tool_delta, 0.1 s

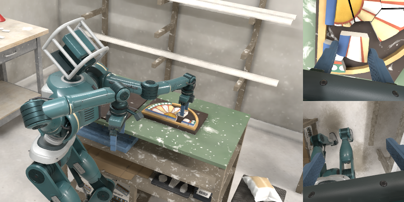R -63 828 1126, 0 100 0, -20 0 -98, 110. L 279 1066 1758, 0 100 0, 44 0 90, 52. Base. Camera 1965, 4 50 87, 100 -8 0

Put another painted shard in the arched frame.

L501500513500500498491 B500500500
